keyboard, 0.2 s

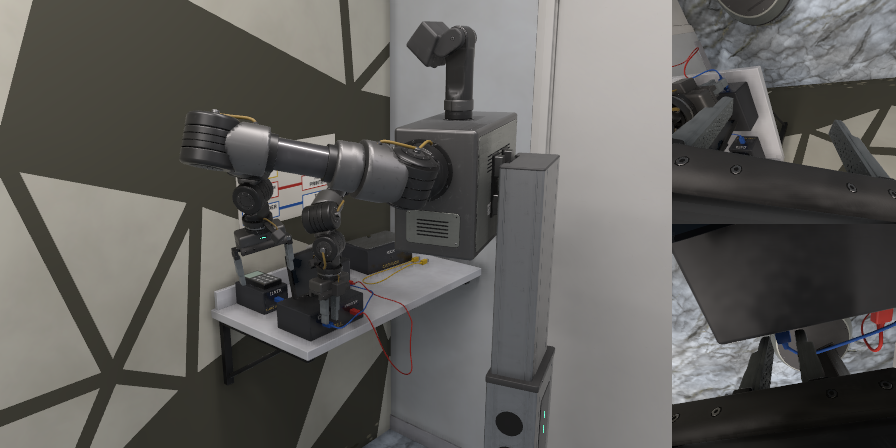R -35 722 1632, -2 100 2, 70 0 72, 26. L -178 518 1445, 7 97 23, -91 16 -38, 110. Base. Camera 784, -1 27 96, 100 3 0

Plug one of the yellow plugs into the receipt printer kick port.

R> d2 r33 s1
